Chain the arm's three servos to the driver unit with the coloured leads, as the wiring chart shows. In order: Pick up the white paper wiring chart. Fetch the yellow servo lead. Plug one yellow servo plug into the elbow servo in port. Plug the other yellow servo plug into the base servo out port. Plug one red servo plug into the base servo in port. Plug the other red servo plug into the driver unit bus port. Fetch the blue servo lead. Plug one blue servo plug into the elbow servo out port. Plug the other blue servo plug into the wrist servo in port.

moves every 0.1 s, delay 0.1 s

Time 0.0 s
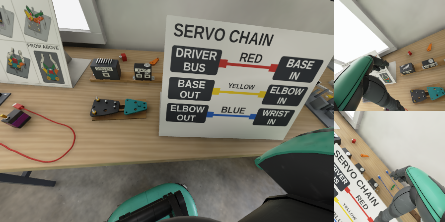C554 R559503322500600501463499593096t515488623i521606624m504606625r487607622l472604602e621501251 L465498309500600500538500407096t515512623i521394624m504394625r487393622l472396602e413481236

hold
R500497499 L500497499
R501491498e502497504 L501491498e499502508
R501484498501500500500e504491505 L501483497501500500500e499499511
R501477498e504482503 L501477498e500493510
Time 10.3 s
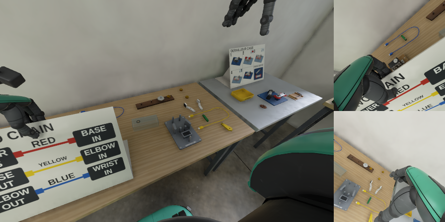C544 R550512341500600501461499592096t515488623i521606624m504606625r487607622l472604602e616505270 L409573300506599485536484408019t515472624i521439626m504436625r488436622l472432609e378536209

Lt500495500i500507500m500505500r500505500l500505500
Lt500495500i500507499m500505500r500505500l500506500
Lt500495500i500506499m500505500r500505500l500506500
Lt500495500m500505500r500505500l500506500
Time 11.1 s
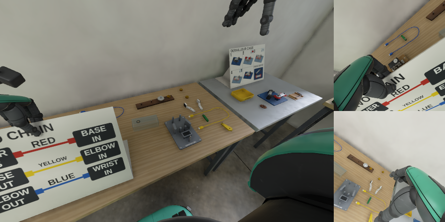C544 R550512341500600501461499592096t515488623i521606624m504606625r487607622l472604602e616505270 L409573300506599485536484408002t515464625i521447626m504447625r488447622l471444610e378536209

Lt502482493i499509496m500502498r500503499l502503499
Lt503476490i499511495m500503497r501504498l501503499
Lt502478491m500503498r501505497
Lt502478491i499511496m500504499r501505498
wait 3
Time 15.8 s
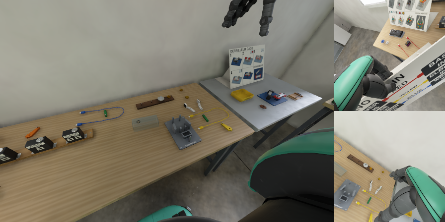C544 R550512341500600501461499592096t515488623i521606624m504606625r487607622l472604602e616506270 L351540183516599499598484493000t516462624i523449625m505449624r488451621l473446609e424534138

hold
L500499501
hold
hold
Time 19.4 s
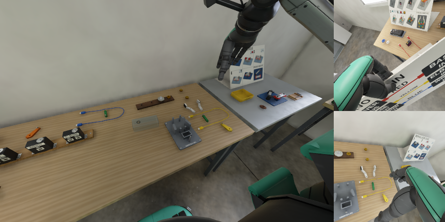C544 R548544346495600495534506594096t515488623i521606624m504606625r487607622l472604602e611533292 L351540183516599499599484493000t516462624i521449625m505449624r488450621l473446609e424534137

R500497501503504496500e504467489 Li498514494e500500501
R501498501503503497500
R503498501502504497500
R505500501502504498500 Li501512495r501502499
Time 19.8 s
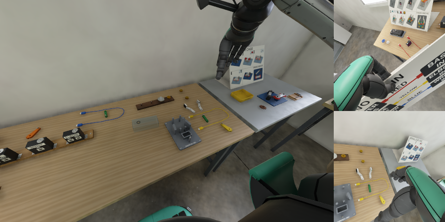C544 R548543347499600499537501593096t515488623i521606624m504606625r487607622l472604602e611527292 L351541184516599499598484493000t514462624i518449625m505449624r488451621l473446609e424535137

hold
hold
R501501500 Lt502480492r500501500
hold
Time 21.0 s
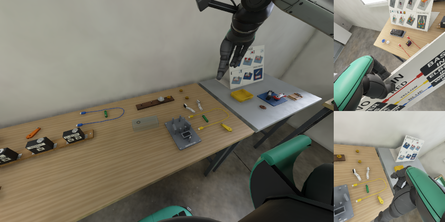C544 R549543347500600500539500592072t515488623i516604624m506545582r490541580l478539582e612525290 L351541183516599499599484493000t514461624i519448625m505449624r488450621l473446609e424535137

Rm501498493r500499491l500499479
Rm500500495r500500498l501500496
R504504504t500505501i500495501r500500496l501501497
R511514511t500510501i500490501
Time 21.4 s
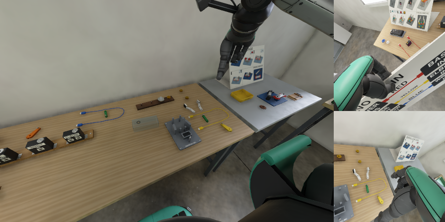C544 R549544348500600500539500592070t515489623i516604624m506544575r490540569l479538562e612525290 L351541183516599499599484493000t514461624i519448625m505449624r488450621l473446609e424535138

R518525519t500512501i500489501l500501498
R524533524t500511500i499487496
R527536527t500511494i499487488
R528537528t500512487i501486483
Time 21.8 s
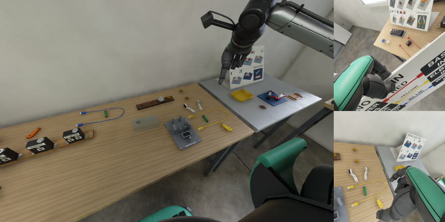C544 R558556357500600499539501592046t515504624i515586621m506544574r490540566l479539560e615531286 L351541183516599499599484493000t514461624i519448625m505449624r488450621l473446609e424535137

R527536528t500512484i501490487
R527537528t501509487i502490493
R527537528t501511493i501490498
R527537528t501509497i501495499
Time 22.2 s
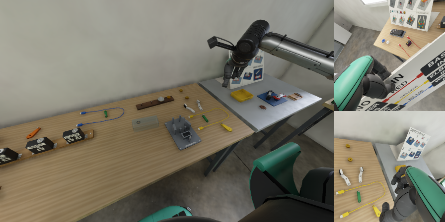C544 R569571368500600499539501592025t516518607i517572607m506544574r490540566l479539560e617535284 L351541183516599499599484493000t514461624i519448625m505449624r488450621l473446609e424535138

R527537529t501507499i501495500 Lt503480492i500514494
R527537529t500504500i500499500
R527536529t500502499i501493498m500500498r500501498l500500499
R527536528t500498500i500497500m500499500r500501500l500499500
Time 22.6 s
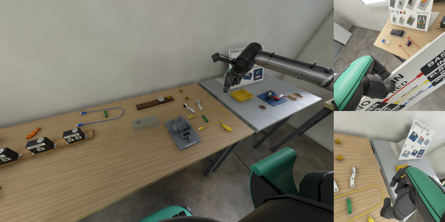C544 R580587380500600499539501592015t517525606i517567607m506544574r490540566l479539560e616536285 L351541183516599499599484493000t515461624i519448625m505449624r488450621l473446609e424535137

R527537528t501502500m500500501l501500500
R527537528t500501500i500500501m500500501r500500501
R525538527t500510497i501492497m500500498r500500498l500501498e489497518
R522541524t500502500i500500501m500501500r500499500l499500500
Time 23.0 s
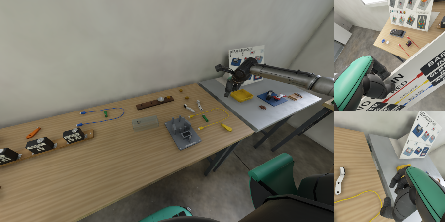C544 R590602392500600499539501592011t517527606i518564607m506543574r490540566l479539559e612535292 L351541183516599499599484493000t515461624i519448625m505449624r488450621l473446609e424535138

R517544519t501505499i501496499m500500499r500500499l500500499
R510550511t500498502i499504502m500500501r500500501l500500501
R504547505t500498501m500500501
R501538501
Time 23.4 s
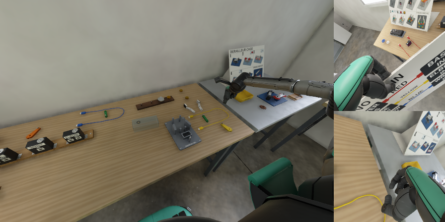C544 R595622397500600499539501592009t517530606i518564608m506543574r490540566l478539559e606538299 L351541183516599499599484493000t515461624i519448625m505449624r488450621l473446609e424535137

R500525500
R500512500i500501500
hold
hold
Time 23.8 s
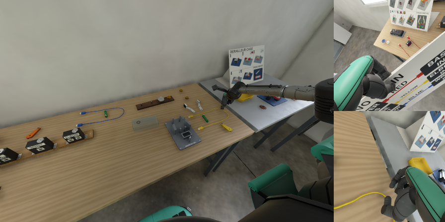C544 R595628397500600500539500592011t517528606i517566608m506544574r490540566l478539559e604540301 L351541183516599499599484493000t514461624i519448625m505449624r488450621l473446609e424535137

hold
hold
R501500501500499500500
R501502501
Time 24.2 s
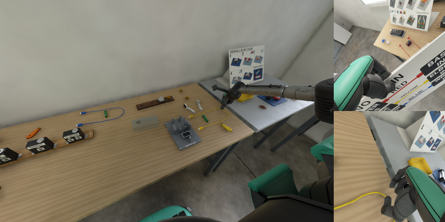C544 R595628397500600500538500592011t517528606i518566608m506544574r490540566l478539559e604540301 L351541183516599499599484493000t514461624i519448625m505449624r488450621l473446609e424535137

R501504500500499500500
R502505500500498500500
R502505501
R502505501500498500500
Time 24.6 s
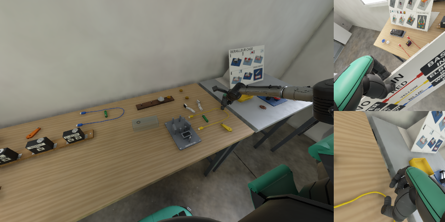C544 R596630397500600500536500593011t517528606i518566608m506544574r490540566l478539559e603541302 L351541183516599499599484493000t515461624i519448625m505449624r488450621l473446609e424535137

R502505501501498500500
R502505500501498500500
R501506500500498500500
R501506500
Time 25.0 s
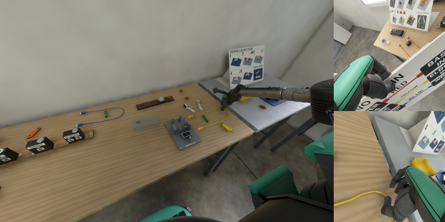C544 R597632398500600500534500594011t517528606i518566608m506544574r490540566l478539559e603542302 L351541183516599499599484493000t514461624i519448625m505449624r488450621l473446609e424535138

R501506501
R501505500
R501505500
R500506500
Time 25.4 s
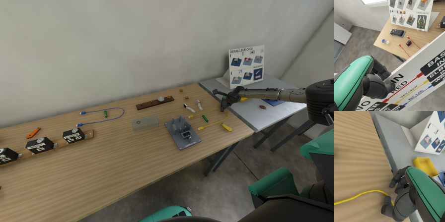C544 R597635398500600500533500594011t517528606i518566608m506544574r490540566l478539559e602542303 L351541183516599499599484493000t515461624i519448625m505449624r488450621l473446609e424535137

R500506500
R500506500
R500500500
hold
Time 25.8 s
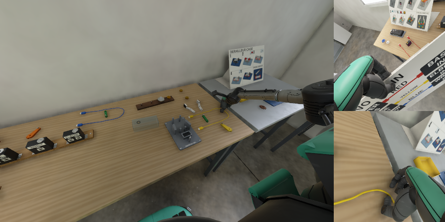C544 R597636398500600500533500594011t517528606i518566607m506544574r490540566l478539559e601543303 L351541184516599499599484493000t514461624i519448625m505449624r488450621l473446609e424535138

hold
hold
hold
Lt504480492m499502499r500501499
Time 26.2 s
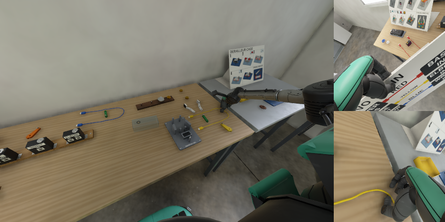C544 R597636398500600500533500594011t517528606i518565608m506544574r490540566l478539559e601543303 L351541183516599499599484493000t515461624i519448625m505449624r488450621l473446609e424535138

hold
R501501500
hold
hold
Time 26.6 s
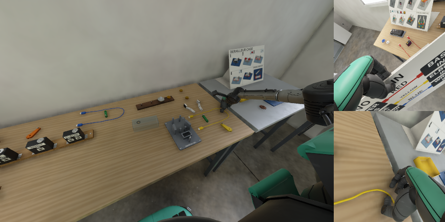C544 R597636398500600500533500594011t517528606i518565607m506544574r490540566l478539559e601543303 L351541183516599499599484493000t515461624i519448625m504448624r488450621l473446609e424535138

R500502500
Ri499501501
hold
Lm500501499r499500500
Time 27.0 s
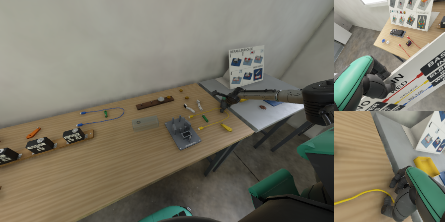C544 R597636398500600500533500594011t517528606i518565607m506544574r490540566l478539559e601543303 L351541184516599499599484493000t515461624i519448625m504448624r488450621l473446609e424535138

hold
Rt500503500i500498501
Rt500505500i500496501
hold
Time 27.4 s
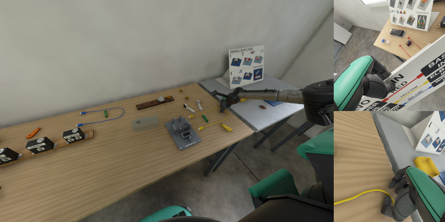C544 R597636398500600501533499594009t517530606i518564608m506544574r490540566l478539559e601543303 L351541184516599499599484493000t515461624i519448625m503448624r487449622l473446609e424535138

Rt500503500i500495500
Rt500502500i500495500 Lt503481493r501502499
hold
Rt500502500i500496501
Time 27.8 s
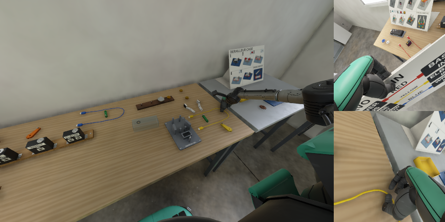C544 R597636398500600501533499594002t517534606i518559607m506544574r490540566l478539559e601543303 L351541183516599499599484493000t515461624i519448625m503448624r487449621l473446609e424535138

Rt500502500i500496501
Rt500503500i500496500
Rt500503500i500495500
Rt500503500i500495500
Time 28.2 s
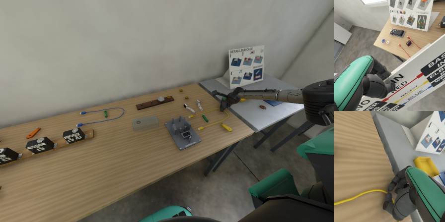C544 R597636398500600501533499594000t517537606i519555608m506544574r490540566l478539559e601543303 L351541184516599499599484493000t515461624i519448625m503448624r487449621l473446609e424535138

Rt500503500i500496500
Rt500504500i500496500
Rt500504500i500496499
Rt500504500i501496499
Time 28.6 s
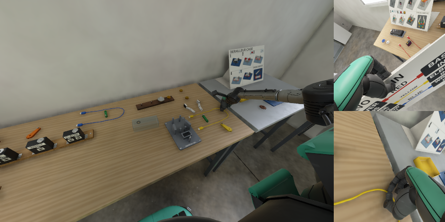C544 R597636398500600501533499594000t517539607i519552608m506544574r490540566l478539559e601543303 L351541184516599499599484493000t515461624i519448625m503448624r487449621l473446609e424535138

R501502500t500501499i500498499
Rt501504497i501496497m500500499r500500499l501500499 Lt502481493r500501500
Rt501506496i501493496m500500497r500500497l501500497
Rt501507496
Rm500500497r500500497
Rm500500497r500500497l500500498
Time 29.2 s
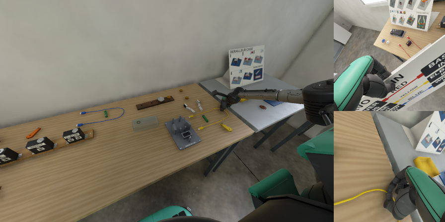C544 R597636398500600500533500594000t517539607i519552608m506544572r490540563l479540557e601543303 L351541183516599499599484493000t514461624i519448625m503447624r487449622l473446609e424535138

Rm500500497l500500498
Rm500500497r500500497l500501498
R500498500m500500497r500500497l501501498
R500491499m500500497l500501498
